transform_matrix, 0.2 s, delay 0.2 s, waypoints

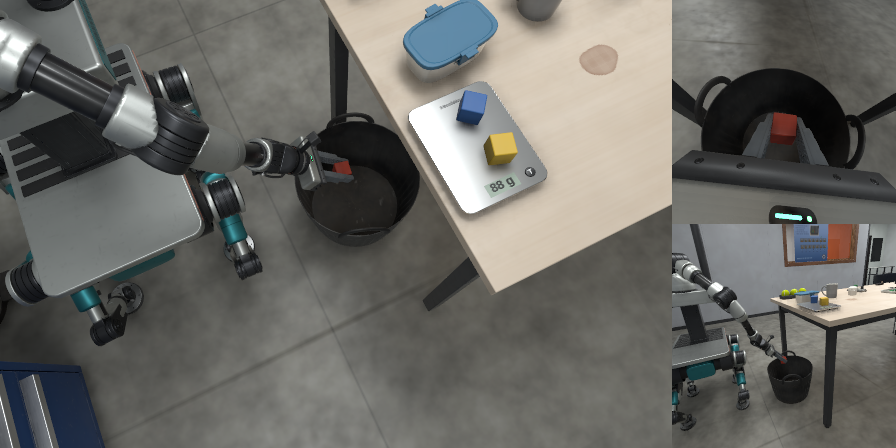R 197 553 320, 12 68 -72, 99 -17 0, 39. Camera 676 301 1520, -28 13 -95, 43 90 0
matrix: 0.120 0.986 0.118 0.197 0.711 -0.169 0.683 0.553 0.693 0.002 -0.721 0.320; gripper: 0.039

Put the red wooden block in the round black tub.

matrix: 0.121 0.986 0.118 0.197 0.711 -0.169 0.683 0.553 0.693 0.002 -0.721 0.278; gripper: 0.000
